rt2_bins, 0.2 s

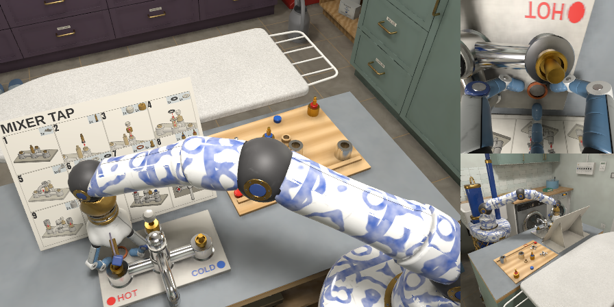R 426 510 15, 0 0 -100, 47 88 0, 44, tips 0 -30 133, 26 15 133, -26 15 132. Base. Camera -121 432 853, 64 -22 -73, -35 -94 -3

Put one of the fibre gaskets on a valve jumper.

0 128 128 125 128 128 128 176 128 128 128 128 128 128 128 128 128 128 128 128
